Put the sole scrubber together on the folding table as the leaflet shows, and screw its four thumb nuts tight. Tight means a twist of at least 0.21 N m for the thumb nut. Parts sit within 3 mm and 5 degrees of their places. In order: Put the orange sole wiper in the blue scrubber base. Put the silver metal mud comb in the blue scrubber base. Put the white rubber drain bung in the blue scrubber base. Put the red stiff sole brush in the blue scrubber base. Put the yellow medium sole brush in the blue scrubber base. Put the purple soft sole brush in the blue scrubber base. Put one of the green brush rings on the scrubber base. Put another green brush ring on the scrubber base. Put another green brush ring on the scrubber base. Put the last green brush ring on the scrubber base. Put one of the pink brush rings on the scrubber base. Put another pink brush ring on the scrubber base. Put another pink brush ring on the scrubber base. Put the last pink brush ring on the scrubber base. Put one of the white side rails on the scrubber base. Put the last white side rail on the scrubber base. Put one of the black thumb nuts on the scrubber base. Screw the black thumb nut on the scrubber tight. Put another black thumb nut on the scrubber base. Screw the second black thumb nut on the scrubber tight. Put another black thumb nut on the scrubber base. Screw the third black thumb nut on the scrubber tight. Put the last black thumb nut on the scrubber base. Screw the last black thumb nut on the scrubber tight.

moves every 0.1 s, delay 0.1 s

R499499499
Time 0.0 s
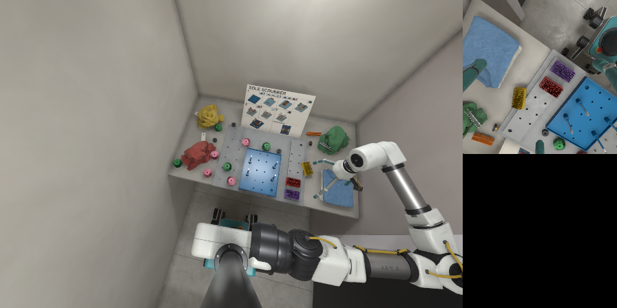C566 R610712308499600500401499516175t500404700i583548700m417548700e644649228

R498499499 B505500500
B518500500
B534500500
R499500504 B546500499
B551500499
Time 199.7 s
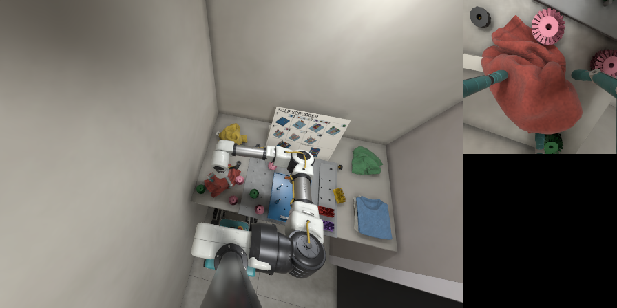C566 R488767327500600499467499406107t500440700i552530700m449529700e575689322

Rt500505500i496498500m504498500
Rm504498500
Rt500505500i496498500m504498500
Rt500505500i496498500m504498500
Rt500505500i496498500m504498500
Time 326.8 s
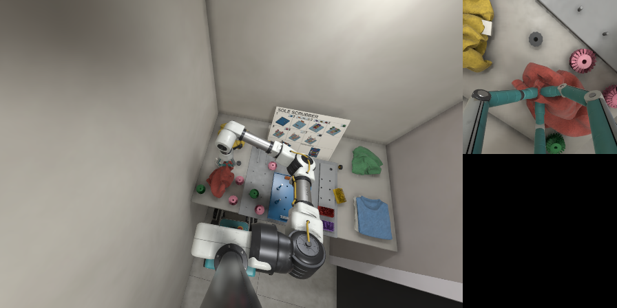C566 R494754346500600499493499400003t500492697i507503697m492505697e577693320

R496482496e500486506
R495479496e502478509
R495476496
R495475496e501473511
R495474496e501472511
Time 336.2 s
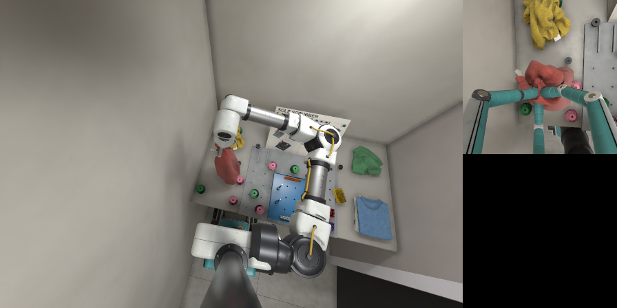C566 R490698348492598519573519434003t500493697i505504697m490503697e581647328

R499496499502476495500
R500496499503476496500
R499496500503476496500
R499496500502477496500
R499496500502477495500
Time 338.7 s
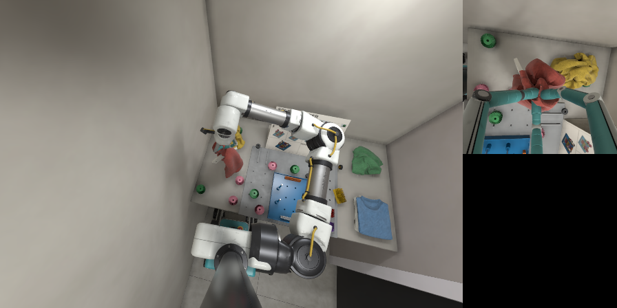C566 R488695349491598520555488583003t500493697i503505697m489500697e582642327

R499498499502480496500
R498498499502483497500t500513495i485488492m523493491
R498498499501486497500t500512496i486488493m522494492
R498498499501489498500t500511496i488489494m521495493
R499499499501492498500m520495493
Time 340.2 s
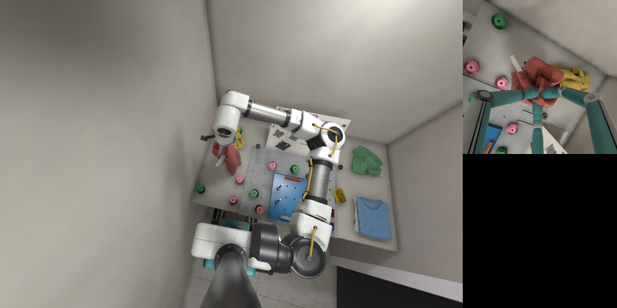C566 R488695348491598520526483595005t500493698i505505699m489503699e582642327

Rt500500501m504501499
Ri500498500
Rm503501500
hold
hold
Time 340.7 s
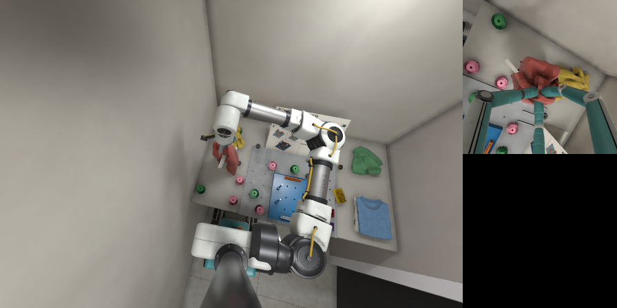C566 R488695348491598520526483595006t500492700i507505699m490504699e582642327

hold
hold
hold
hold
hold
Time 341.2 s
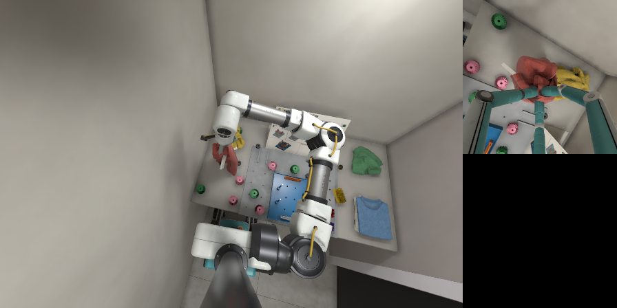C566 R488695348491598520526483595006t500492700i508505699m490505700e582642327

hold
hold
hold
hold
hold
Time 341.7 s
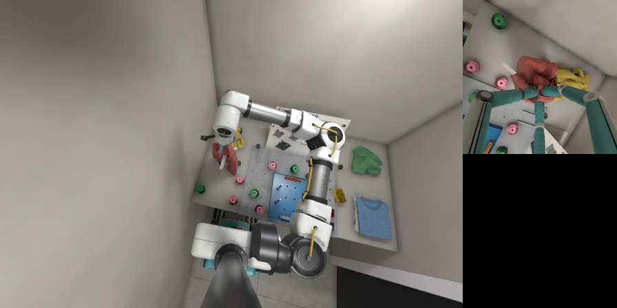C566 R488695348491598520526483595006t500492700i508505699m490505700e582642327

hold
hold
hold
hold
hold
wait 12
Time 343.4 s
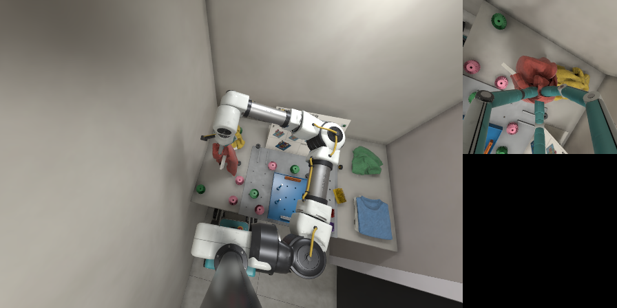C566 R488695348491598520526483595006t500492700i508505699m490505700e582642327

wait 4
R497500495
R496501490
R495502483501499501500
R493503479502500501500
R492504474502500501500
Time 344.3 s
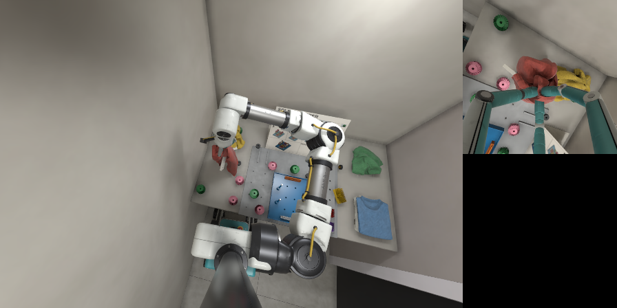C566 R487696345491597520526483595006t500492700i508505699m490505700e582642327

R491504470502500501500
R490505468502500501500
R491505467502500501500
R491505468502500501500
R491504468502500501500
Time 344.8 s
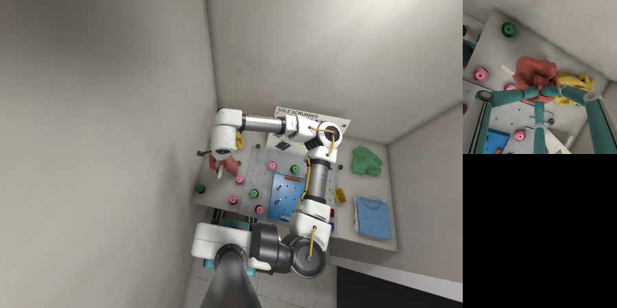C566 R484698334489597523526480594006t500492700i508505699m490505700e580642328

R490503468502500501500
R490503468502500501500
R491504467502500501500
R491507467502500501500
R492511470502500501500
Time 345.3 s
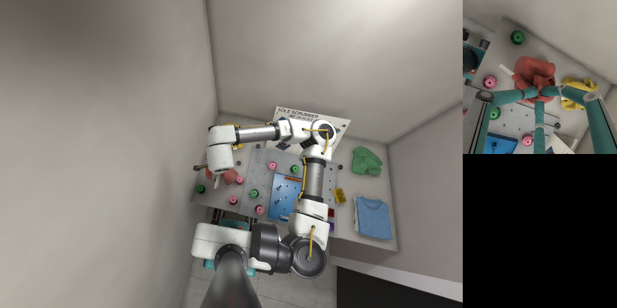C566 R480700322487596526526477594006t500492700i508505699m490505700e575641330

R492515474
R494520482
R495524490
R497527499
R499528506
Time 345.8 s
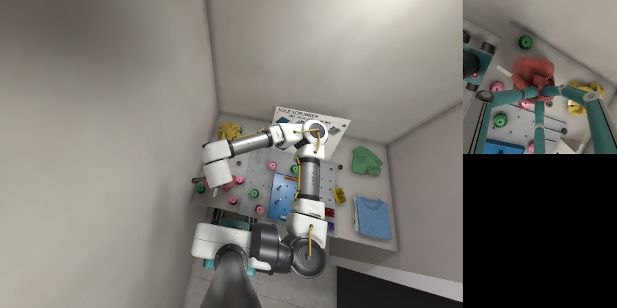C566 R478707314487595528527476593006t500492700i508505699m490505700e569643331

R501528512
R502526517499500499500
R502523520
R503522522
R502520523499500500500
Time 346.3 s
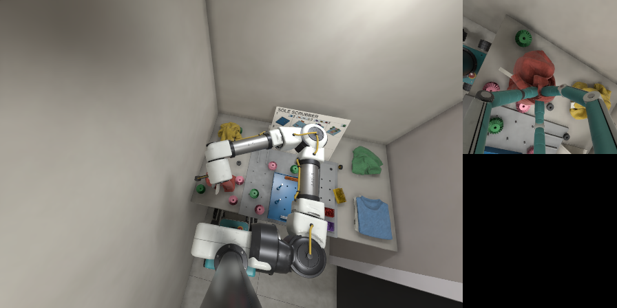C566 R479719321488596527526477594006t500492700i508505699m490505700e573651331

R503520524498500499500
R503520524
R503521524
R503522524499500499500
R502521523
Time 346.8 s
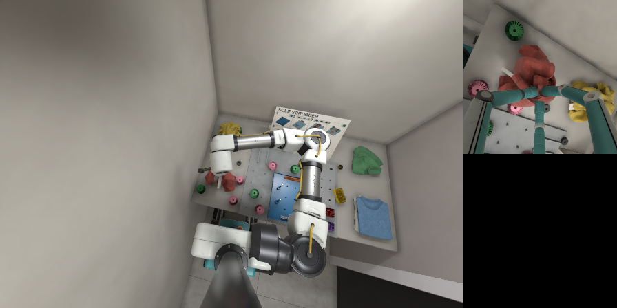C566 R481728331488596525526479594006t500492700i508505699m490505700e577657329

R502520524499500499500
R501521523
R502521522499500499500
R502521522499500500500
R503521522499500500500
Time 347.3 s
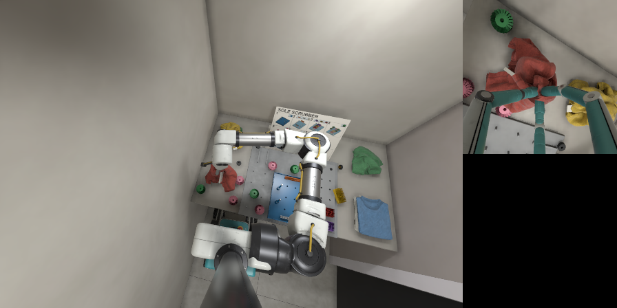C566 R482737340490597523526481595006t500492700i508505699m490505700e579661328

R503522522499500500500
R503522521
R503522521499500499500
R503523521
R503523521
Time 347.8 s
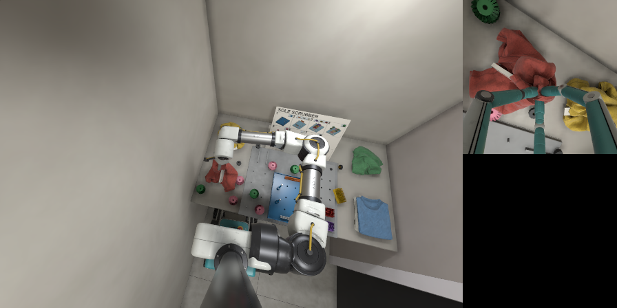C566 R484746349490597521526482595006t500492700i508505699m490505700e580666327

R502521519
R502519517500500500500
R501516514
R501514512
R500510509500500499500
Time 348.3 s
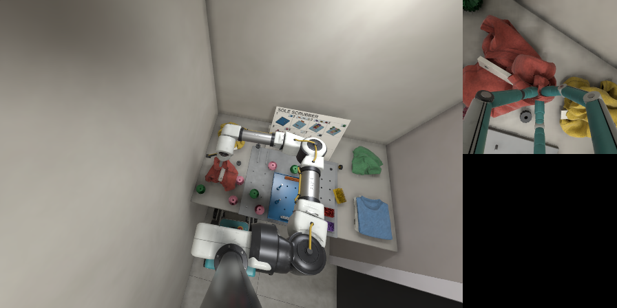C566 R485753355490597520526483595006t500492700i508505699m490505700e580669327

R500507506
hold
hold
hold
hold
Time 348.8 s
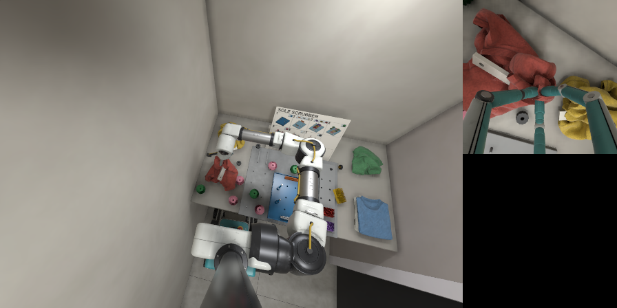C566 R485756358491598520526483595006t500492700i508505699m490505700e579671326

R499500499499500500500
hold
hold
hold
hold
R498500498
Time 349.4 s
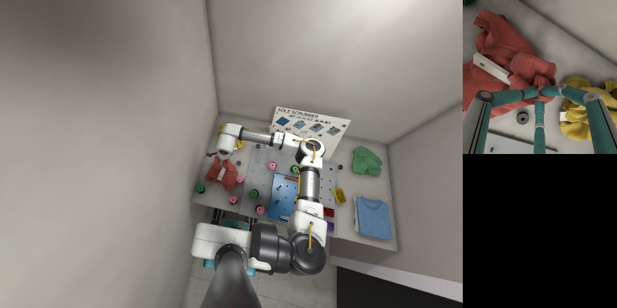C566 R485756358491598519526484595006t500492700i508505699m490505700e579671326

R497502496
R497504493
R497506491
R497507489
R496509488
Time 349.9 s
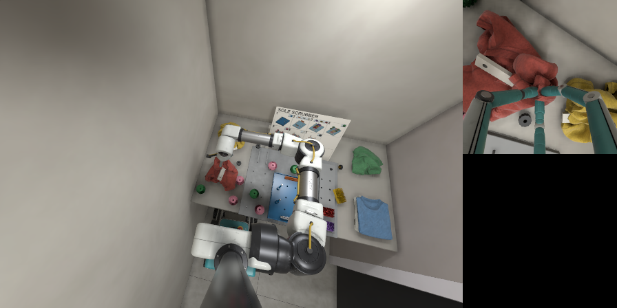C566 R485758356491598519526484595006t500492700i508505699m490505700e579672326

R496510488
R496511488
R496510487
R495510487
R495509487
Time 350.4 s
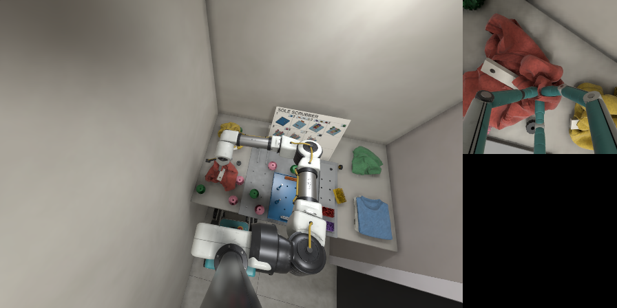C566 R483762351491598519526484595006t500492700i508505699m491505700e578675326

R496508487
R496508486
R496507485
R496507486
R497506488
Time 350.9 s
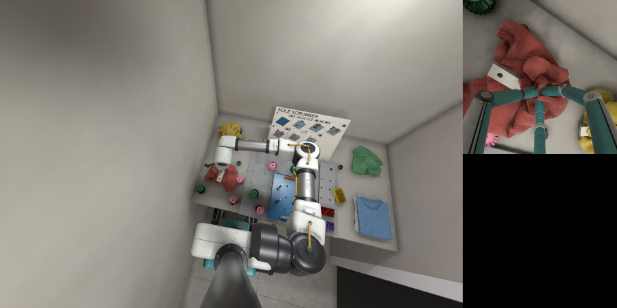C566 R482766345491598519526483595006t500492700i508505699m491505700e577677326

R498505490
R498504491
R497503493
R497503495
R498502497
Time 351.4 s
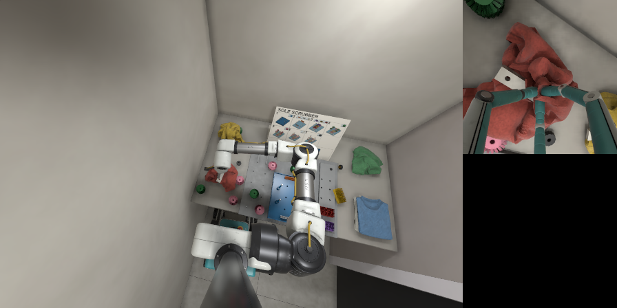C566 R481768343491598519526484595006t500492700i508505699m491506700e576678326

hold
hold
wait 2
Rt500497500i502501500m498501500
Rt500483501i515508501m486508501
Rt500469500i526515500m475514500
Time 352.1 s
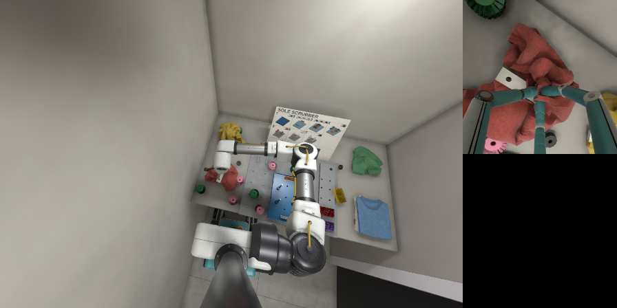C566 R481768342491598519526484595009t500490700i509505699m490506700e576678326

Rt500469500i527516500m474515500
Rt500481499
hold
Ri502501500
hold
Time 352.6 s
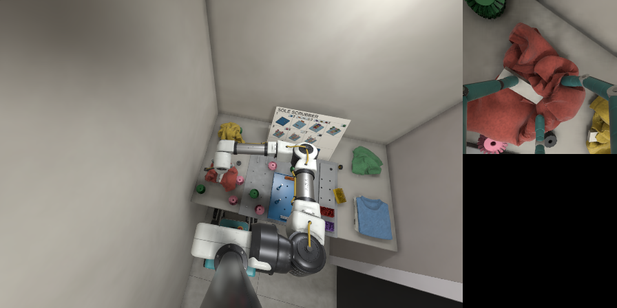C566 R481768342491598519526484595075t500456700i538522700m462522700e576678326

hold
hold
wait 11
R500495498
R501490497
R501483495
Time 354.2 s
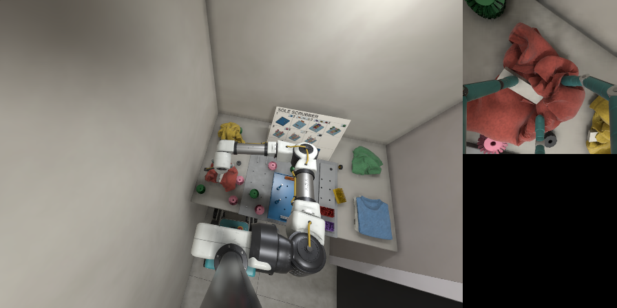C566 R482768342491598519526484595075t500456700i538522700m462522700e576678326

R501478494
R501474493
R502472493
R502473493
R501475494
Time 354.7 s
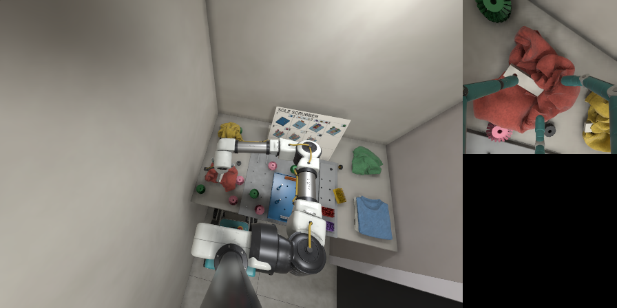C566 R483759340491598520526483595075t500456700i538522700m462522700e578673326

R501479494
R500482496
R500486496
R499489497
R499493498
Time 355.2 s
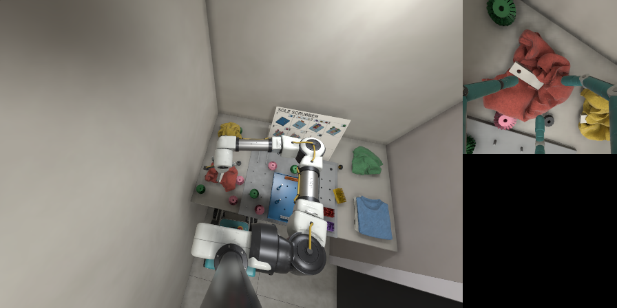C566 R483752338491598519526484595075t500456700i538522700m462522700e579670327

hold
R499498499
hold
hold
R501494499500503500500t500505500i496497500m505497500
R504487500499507501500
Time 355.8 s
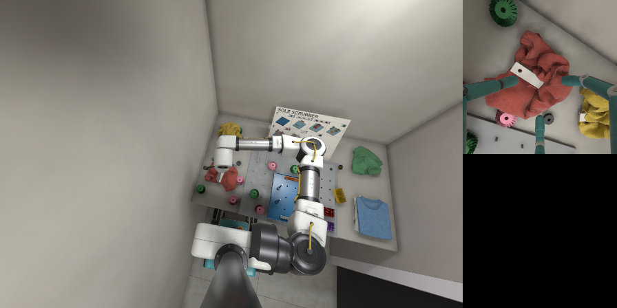C566 R483750338491598519526484595075t500456700i538522700m462522700e579669327

R508479500499512501500t500505500i496497500
R511473501498515502500t500504499i495497499m505497499
R514467502497519502500t500510498i488493497m512493497
R516463502497521502500t500501500i499500500m500500499
R519462502497523502500i503502501m497502501
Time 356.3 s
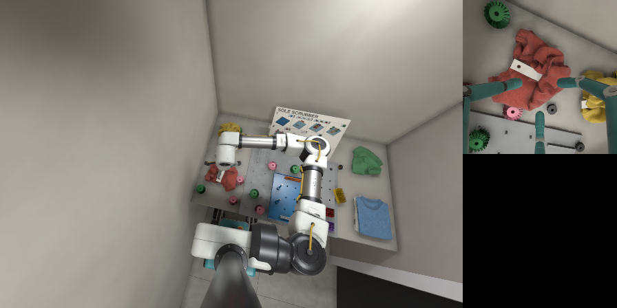C566 R488741339492598518543487589050t500467698i527515698m473515698e584664326

R522465501498524502500t500495501
R527472500498524503500
R533481499499524502500m499500500
R538489498499523503500
R541493498500523502500
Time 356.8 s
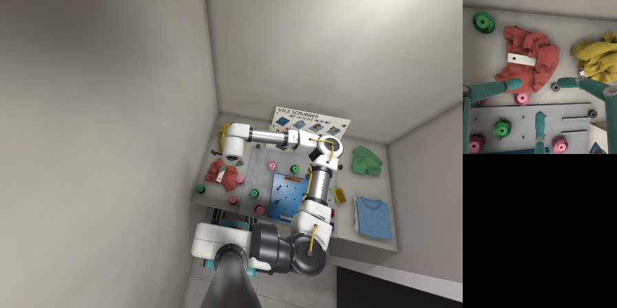C566 R497729340494598518568491573062t500462699i532519700m468519700e591660323

R543495497500524502500
R544496497500524502500
R544497496501524502500
R543496497501524502500
R543496497501524502500
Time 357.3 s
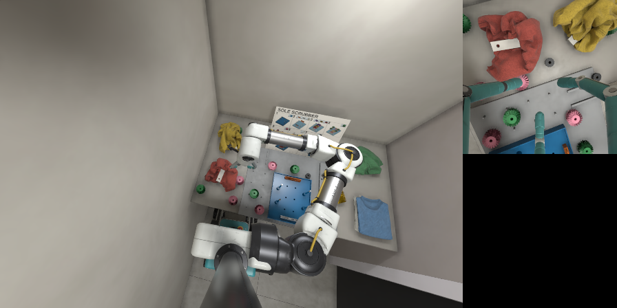C566 R517727339497598520590494543062t500462699i532519700m467519700e609660312

R543495497500524502500
R544496497500524502500
R544497497500523502500
R544498498501523503500
R544498498501523503500
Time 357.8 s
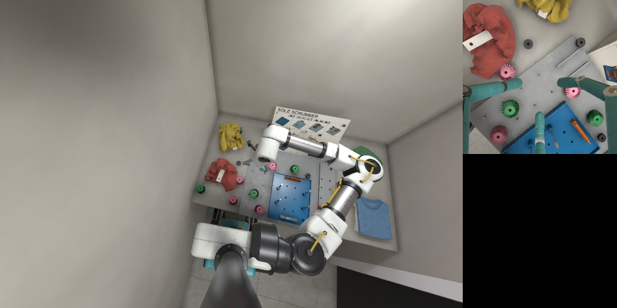C566 R534726339500598521599497514062t500462699i532519700m467519700e620660302

R544497497501524502500
R544496497500524502500
R543496497500524502500
R543497497500524502500
R543497497501524502500
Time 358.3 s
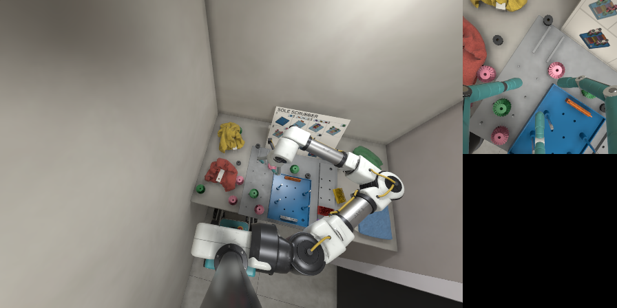C566 R552725338503598521598501481062t500462699i532519700m467519700e631659286

R543497498501524502500
R543497498501524502500
R544496498500524502500
R544496498500523503500
R544496499501523503500
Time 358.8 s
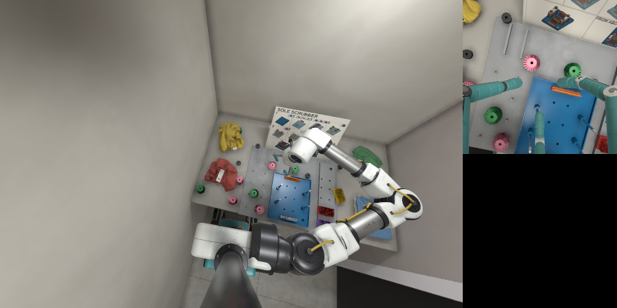C566 R573725337507598520585505447062t500462699i532519700m467519700e640658268

R544498499501523502500
R545501499502524502500
R547505499503524502500
R549508499504524502500
R551510499505523502500
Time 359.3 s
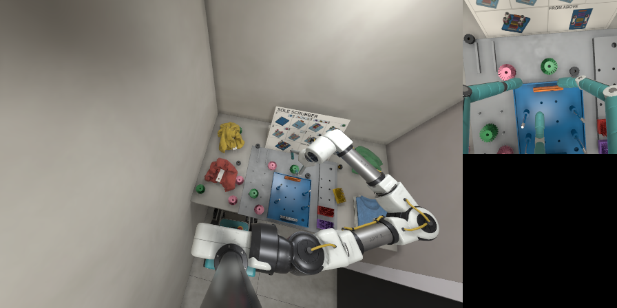C566 R590725337509598519565509425062t500462699i532519700m467519700e643657257

R552511499505523502500
R553512500506523502500
R553512501506523501500
R553513502506523501500
R553513502506523501500
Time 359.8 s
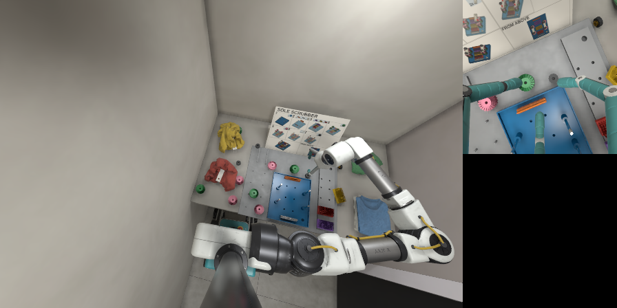C566 R614730337513596523534517408062t500462699i532519700m467519700e645655240

R553514502506523502500
R552514501506523502500
R552514501506523502500
R553514502506523501500
R553514501506523501500
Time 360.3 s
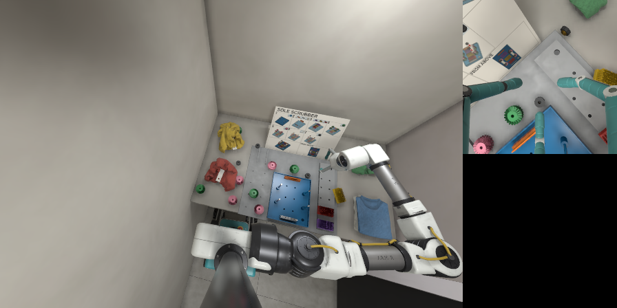C566 R636736338518595525503525403062t500462699i532519700m467519700e644654234

R554513501506524501500
R553513500506524502500
R553512500506523502500
R552512501506523502500
R552513501506523501500
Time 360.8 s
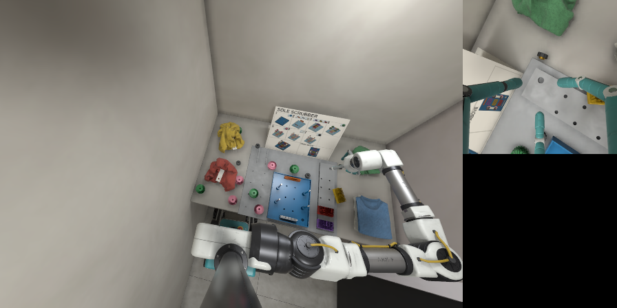C566 R658742338524594526471532410062t500462699i532519700m467519700e644654232

R551513501506523501500
R551514501506523501500
R548513500505521501500e500504512
R543512501505519501500
R536509501504516501500
